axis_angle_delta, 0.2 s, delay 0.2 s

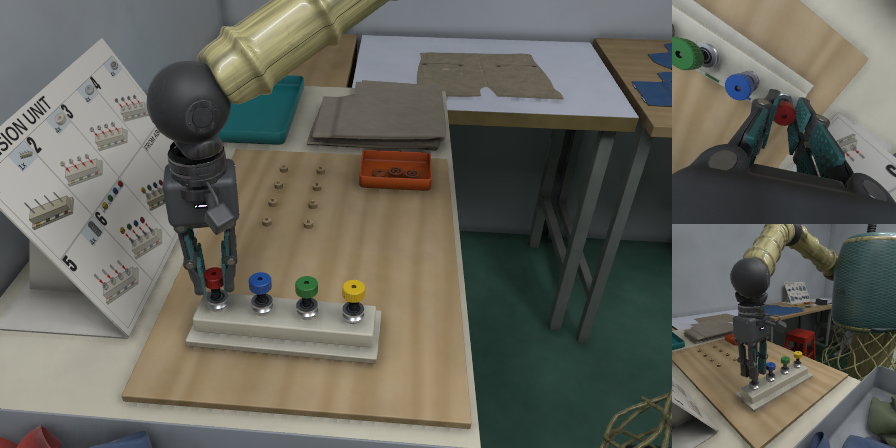R 791 354 909, 0 0 -100, 81 58 0, 23. Base. Camera 374 843 1426, 36 -73 -58, -90 -44 0

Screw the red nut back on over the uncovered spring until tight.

position: -0.1 0.0 0.0; rotation: -0.01 0.00 -1.00 29.7; gripper: 1.8
base: 0.0 0.0 0.0
